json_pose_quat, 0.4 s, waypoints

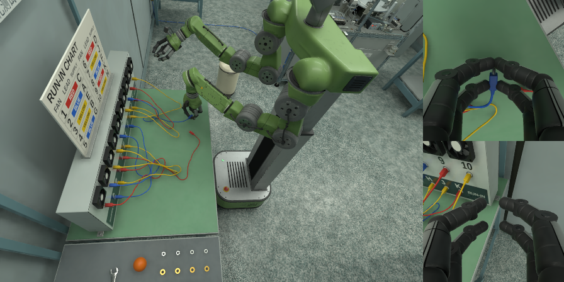R 619 -345 217, 78 28 -56, 34 -94 -1, 15, tips 18 -16 147, 18 15 147, -18 16 146, -18 -16 147. L 427 -52 67, -4 -3 -100, -76 65 1, 0, tips 18 6 144, 18 -5 143, -18 -12 146, -18 11 146. Base. Camera 472 711 941, -13 -55 -82, -99 7 11
{"right": {"position": [0.619, -0.345, 0.217], "rotation": [0.083, -0.870, -0.150, -0.463], "gripper": 0.015, "thumb": [0.018, -0.016, 0.147], "index": [0.018, 0.015, 0.147], "middle": [-0.018, 0.016, 0.146], "ring": [-0.018, -0.016, 0.147]}, "left": {"position": [0.427, -0.052, 0.067], "rotation": [0.023, 0.417, -0.908, 0.008], "gripper": 0.000, "thumb": [0.018, 0.006, 0.144], "index": [0.018, -0.005, 0.143], "middle": [-0.018, -0.012, 0.146], "ring": [-0.018, 0.011, 0.146]}, "base": [0.000, 0.000, 0.000]}

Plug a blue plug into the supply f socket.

{"right": {"position": [0.618, -0.345, 0.217], "thumb": [0.018, -0.016, 0.146], "index": [0.018, 0.015, 0.146], "middle": [-0.018, 0.015, 0.146], "ring": [-0.018, -0.016, 0.146]}, "left": {"position": [0.444, -0.078, 0.067], "rotation": [0.020, 0.708, -0.704, 0.039], "thumb": [0.018, 0.003, 0.141], "index": [0.018, 0.001, 0.139], "middle": [-0.018, 0.003, 0.139], "ring": [-0.018, -0.003, 0.139]}, "base": [0.000, 0.001, 0.000]}
